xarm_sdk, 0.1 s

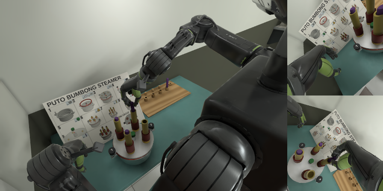R 398 111 1073, 3 1 -100, 89 45 3, 8, tips 13 35 124, 23 57 125, 6 59 125, -10 42 58, -22 41 53. L 369 369 972, 0 0 -100, -93 36 0, 41, tips 15 -19 124, 23 -75 125, 6 -75 125, -10 -40 66, -22 -39 60. Base. Camera 11 356 1470, 61 -49 -62, -66 -75 -6
right.set_servo_cartesian([398.3, 110.8, 1072.5, 178.3, 0.4, 117.0])
right.set_gripper_position(69)
right.move_thumb(13.4, 34.9, 123.6)
right.move_index(22.8, 57.0, 124.6)
right.move_middle(5.9, 58.5, 124.7)
right.move_ring(-9.9, 42.2, 58.2)
right.move_little(-21.6, 41.4, 52.6)
left.set_servo_cartesian([368.7, 369.0, 972.0, -180.0, 0.1, -110.8])
left.set_gripper_position(359)
left.move_thumb(15.1, -19.3, 124.0)
left.move_index(23.4, -74.7, 125.3)
left.move_middle(6.5, -75.0, 125.0)
left.move_ring(-9.7, -40.0, 66.5)
left.move_little(-21.5, -39.4, 60.0)
base.move(0.0, 0.0, 0.0)

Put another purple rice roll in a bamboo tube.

right.set_servo_cartesian([398.3, 110.8, 1066.5, 178.3, 0.4, 117.0])
right.set_gripper_position(0)
right.move_thumb(13.9, 39.0, 122.6)
right.move_index(22.8, 55.6, 124.3)
right.move_middle(5.9, 55.7, 123.1)
right.move_ring(-10.0, 42.4, 58.2)
right.move_little(-21.3, 41.4, 52.4)
left.set_servo_cartesian([368.7, 369.2, 972.0, -180.0, 0.2, -110.8])
left.set_gripper_position(361)
left.move_thumb(15.2, -19.1, 124.1)
left.move_index(23.4, -73.9, 124.8)
left.move_middle(6.0, -75.0, 125.1)
left.move_ring(-9.7, -40.5, 66.1)
left.move_little(-21.4, -38.9, 59.7)
base.move(0.1, -0.1, 0.0)
